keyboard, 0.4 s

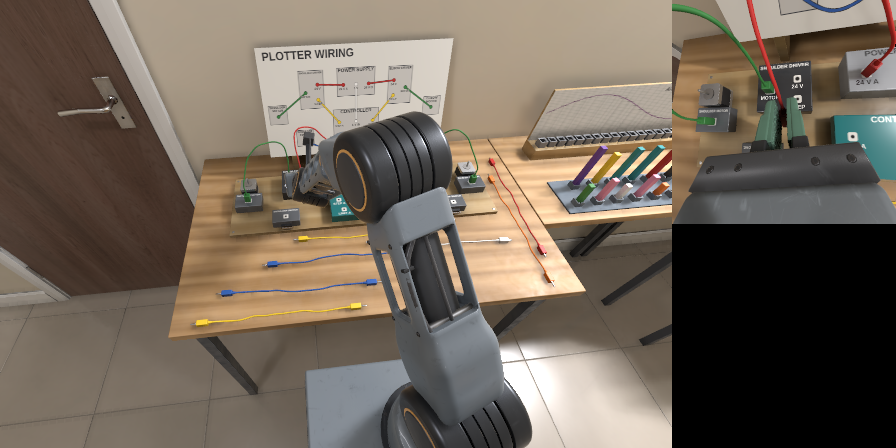R -87 587 615, -20 61 77, 97 3 24, 11. Base. Head -7 52. Camera 692, 0 78 62, 100 0 0

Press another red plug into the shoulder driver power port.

> w47 i18 e15 x11
